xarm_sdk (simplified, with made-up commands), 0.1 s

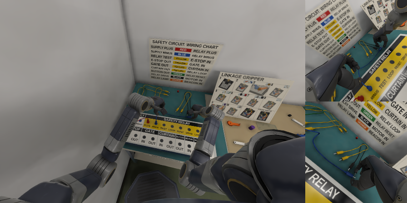R 454 -367 33, 2 8 -100, 97 -23 0, 13, tips 14 27 125, 15 66 125, 7 44 74, -10 40 66, -22 39 59. L 458 -125 154, -4 -13 -99, -75 66 -6, 25, tips 15 -27 124, 24 -67 125, 7 -66 125, -10 -40 66, -22 -39 60. Base. Head -11 52. Camera 107 -16 707, 61 -12 -78, -19 -98 0
right.set_servo_cartesian([453.7, -367.1, 33.0, -179.9, -4.8, 76.7])
right.set_gripper_position(113)
right.move_thumb(14.4, 27.3, 124.8)
right.move_index(15.2, 66.2, 125.4)
right.move_middle(6.7, 43.8, 73.8)
right.move_ring(-10.1, 40.2, 65.9)
right.move_little(-21.7, 39.4, 59.3)
left.set_servo_cartesian([457.9, -124.8, 154.3, -176.4, -7.1, -132.1])
left.set_gripper_position(217)
left.move_thumb(14.9, -26.9, 124.3)
left.move_index(23.8, -66.6, 125.2)
left.move_middle(6.6, -66.3, 125.1)
left.move_ring(-10.1, -40.3, 65.6)
left.move_little(-21.7, -39.3, 59.6)
base.move(0.0, 0.0, 0.0)
head.move(-11.0, 51.5)

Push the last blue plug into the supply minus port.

right.set_servo_cartesian([453.6, -367.2, 32.7, -179.9, -4.8, 76.7])
right.set_gripper_position(114)
right.move_thumb(14.6, 26.6, 124.8)
right.move_index(15.2, 66.3, 125.3)
right.move_middle(6.6, 43.9, 73.6)
right.move_ring(-10.1, 40.3, 65.3)
right.move_little(-20.9, 39.5, 59.6)
left.set_servo_cartesian([474.5, -142.8, 166.9, -175.9, -14.3, -128.2])
left.move_thumb(14.6, -26.8, 124.2)
left.move_index(23.7, -66.7, 125.2)
left.move_middle(6.6, -66.4, 125.0)
left.move_ring(-10.0, -40.2, 65.3)
left.move_little(-21.5, -39.3, 59.6)
base.move(0.1, 0.1, 0.0)
head.move(-10.9, 51.5)
